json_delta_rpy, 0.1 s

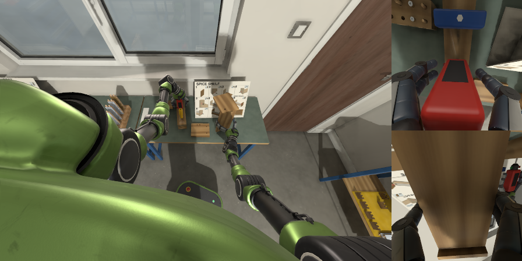R 665 36 131, 73 68 2, -68 73 0, 116, tips 0 -68 146, 12 65 147, -12 65 147. L 654 403 145, 1 5 -100, 45 -89 -4, 72, tips 0 45 146, 12 -44 147, -12 -44 147. Base. Camera 94 27 955, 43 19 -88, 40 -92 0

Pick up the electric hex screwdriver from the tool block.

{"right": {"grip": 0.80}, "left": {"grip": 0.49}}
